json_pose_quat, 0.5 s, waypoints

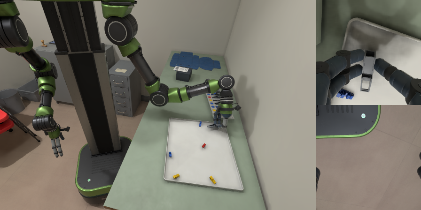R 116 -214 652, 15 3 -99, 98 9 15, 126, tips 0 -75 146, 12 74 147, -12 74 147. L 340 679 858, -5 0 -100, 99 -15 -5, 11, tips 0 15 145, 12 -13 147, -12 -14 147. Base. Camera 860 175 1476, -76 22 -62, 25 97 3
{"right": {"position": [0.116, -0.214, 0.652], "rotation": [0.044, 0.672, 0.736, 0.062], "gripper": 0.126, "thumb": [0.000, -0.075, 0.146], "index": [0.012, 0.074, 0.147], "middle": [-0.012, 0.074, 0.147]}, "left": {"position": [0.340, 0.679, 0.858], "rotation": [0.016, -0.757, -0.653, 0.017], "gripper": 0.011, "thumb": [0.000, 0.015, 0.145], "index": [0.012, -0.013, 0.147], "middle": [-0.012, -0.014, 0.147]}, "base": [0.000, 0.000, 0.000]}

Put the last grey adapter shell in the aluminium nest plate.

{"right": {"rotation": [0.043, 0.672, 0.736, 0.062]}, "left": {"position": [0.250, 0.750, 0.922], "rotation": [0.036, -0.757, -0.652, -0.030], "gripper": 0.000, "thumb": [0.000, 0.007, 0.142], "index": [0.012, -0.006, 0.144], "middle": [-0.012, -0.007, 0.144]}}
